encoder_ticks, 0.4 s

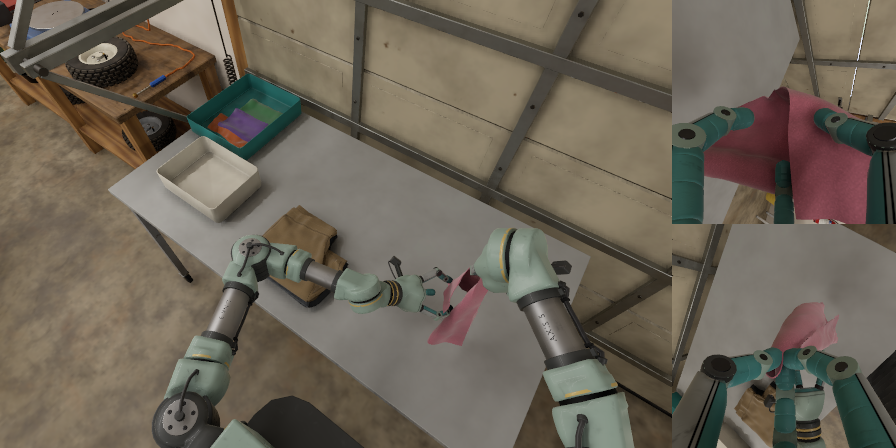R joints 137 16 -118 73 -91 91 22, 605 -101 1270, 42 0 -91, -91 0 -42, 0, tips 0 -9 145, 6 3 144, -5 4 144. L joints 83 30 -87 110 -159 54 74, 614 -31 1056, 67 -59 -45, 62 11 77, 62, tips 0 39 146, 34 -19 147, -34 -19 147. Torso joints 372. Base. Camera 139 -50 1959, 45 33 -83, 59 -81 0
3604,2228,706,2884,1016,3088,2300,0,0,-9,145,6,3,144,-5,4,144,2998,2392,1059,3296,235,2663,2885,62,0,39,146,34,-19,147,-34,-19,147,372,0,0,2048

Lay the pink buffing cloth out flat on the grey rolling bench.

3604,2228,706,2884,1016,3088,2300,0,0,-4,142,-1,-1,140,0,0,140,3030,2381,1056,3315,239,2736,2893,62,0,39,146,34,-19,147,-33,-20,147,372,0,0,2048
